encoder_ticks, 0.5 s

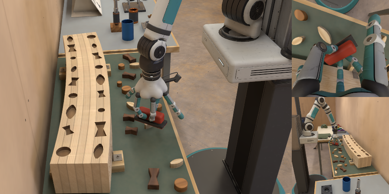R joints -27 26 129 -1 25 -25, 414 177 99, 1 -1 -100, 60 80 0, 29, tips 0 -24 146, 100 -33 140, 12 17 146, -13 17 146, -111 -36 130. Torso joints 695. Base. Camera 580 1144 826, -13 -82 -56, -99 15 0
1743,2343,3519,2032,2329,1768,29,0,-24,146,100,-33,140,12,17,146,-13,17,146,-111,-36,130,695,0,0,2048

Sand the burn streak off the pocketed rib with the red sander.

1643,2474,3444,2050,2274,1798,14,1,2,131,100,-33,140,10,-5,134,-13,-2,137,-111,-36,129,695,0,0,2048
